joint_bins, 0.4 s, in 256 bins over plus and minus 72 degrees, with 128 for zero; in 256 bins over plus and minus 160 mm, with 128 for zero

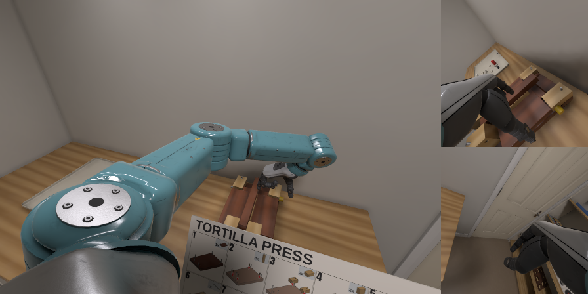R joints 88 44 -46 125 71 -115 65, 420 -201 404, 0 0 -100, 100 0 0, 7, tips 15 31 124, 15 63 125, 7 44 74. L joints 78 46 -83 73 60 -110 152, 498 435 135, 11 1 -99, 58 -81 6, 62, tips 15 6 124, 15 -99 125, 6 -44 74. Torso joints 394. Base. Head 60 31. Camera 87 77 614, 43 74 -52, 87 -50 0

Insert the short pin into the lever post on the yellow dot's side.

128 128 128 128 128 128 128 19 128 128 128 128 128 128 128 128 128 126 150 144 142 131 136 160 85 129 116 114 129 141 114 128 128 128 128 128 128 128 128 128
